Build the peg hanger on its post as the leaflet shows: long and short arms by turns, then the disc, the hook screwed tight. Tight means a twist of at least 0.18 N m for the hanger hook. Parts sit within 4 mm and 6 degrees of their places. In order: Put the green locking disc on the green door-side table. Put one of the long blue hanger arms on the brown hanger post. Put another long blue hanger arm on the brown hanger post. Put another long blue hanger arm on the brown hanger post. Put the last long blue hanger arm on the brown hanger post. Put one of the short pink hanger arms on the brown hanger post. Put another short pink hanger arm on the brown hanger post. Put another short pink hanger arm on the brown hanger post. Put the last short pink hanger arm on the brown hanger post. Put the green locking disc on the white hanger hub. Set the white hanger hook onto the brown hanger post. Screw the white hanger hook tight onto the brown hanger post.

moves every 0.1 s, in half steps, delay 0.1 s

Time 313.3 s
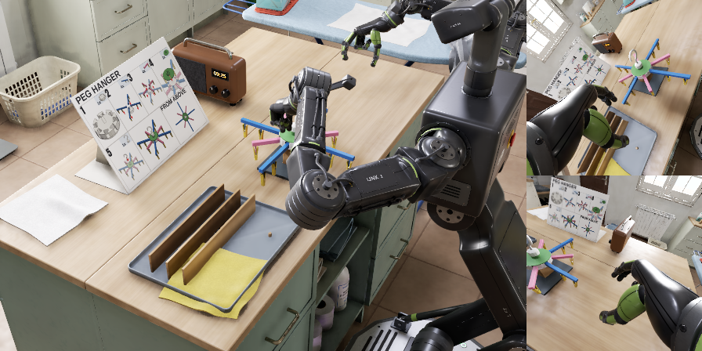C537 R568737715479591463410497543072t515503624i524590625m506591625r491540566l479539560e673707704 L513723590500600500542500409073t515497624i524409625m507410625r490460566l479461559e518695494

hold
hold
L500498497
hold
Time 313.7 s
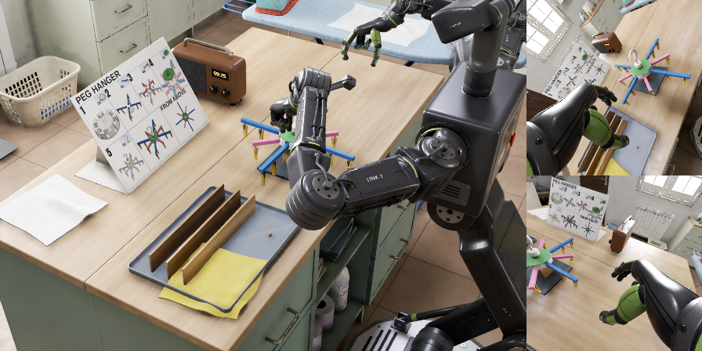C537 R568737715479591463410497543072t515503624i524590625m506591625r491540566l479539560e673707704 L513723590500600500542500409073t515497624i524409625m507410625r490460566l479461559e518695494

hold
hold
hold
hold
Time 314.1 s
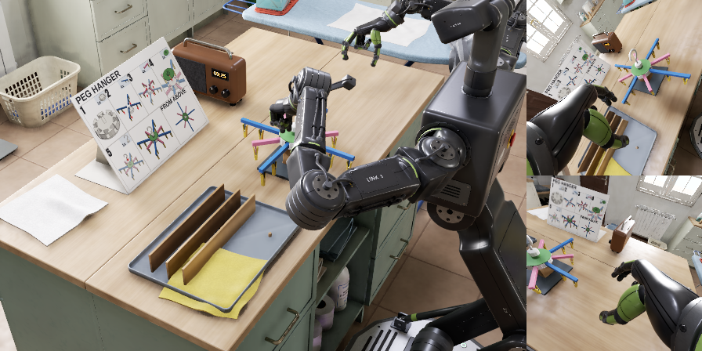C537 R568737715479591463410497543072t515503624i524590625m506591625r491540566l479539560e673707704 L513723590500600500542500409073t515497624i524409625m507410625r490460566l479461559e518695494

done
